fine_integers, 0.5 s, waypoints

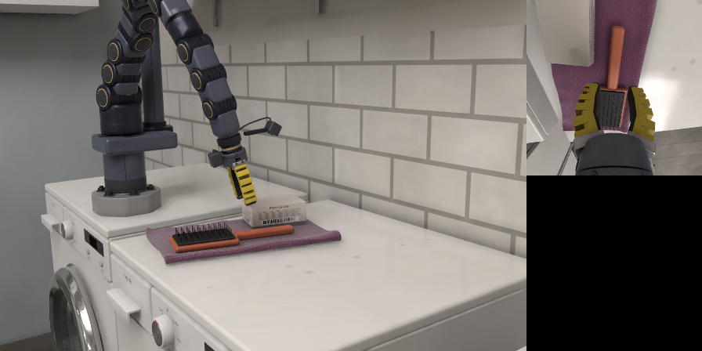R 415 92 103, 6 24 -97, 97 -23 0, 41. Camera 1329 -448 353, -83 53 -20, 54 84 -2
41495,9155,10292,-23354,-18429,-2904,4055

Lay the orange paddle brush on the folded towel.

41424,9113,18380,-23356,-18372,-2866,7721
